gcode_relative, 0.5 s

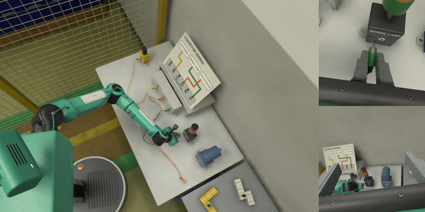R 465 -246 659, 81 57 -15, 56 -83 -11, 110. L 704 203 108, 61 20 -76, 31 -95 0, 13. Base. Camera 468 -140 1460, 10 38 -92, 99 -16 5

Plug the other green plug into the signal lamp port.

T2 G91 G1 X4.5 Y-3.4 Z-8.7 A0.0 B0.0 C-0.5 S0.0
